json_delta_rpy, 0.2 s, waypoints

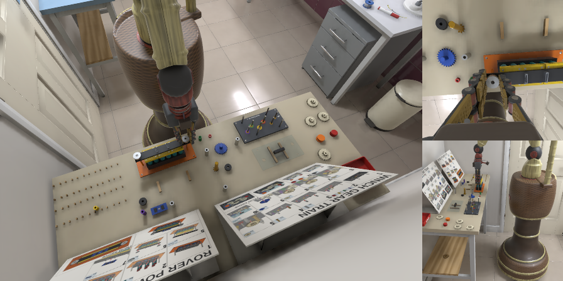R 462 -148 104, 1 -1 -100, -24 -97 0, 23. Base. Camera 812 -298 774, -38 28 -88, 57 82 2

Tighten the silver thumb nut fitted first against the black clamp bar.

{"arm": {"position": {"x": -4.8, "y": 1.2, "z": -0.6}, "rotation": {"roll": 0.2, "pitch": 1.0, "yaw": -29.0}, "grip": 0.00}, "base": {"forward": 0.0, "left": 0.1, "turn_left": 0.0}}
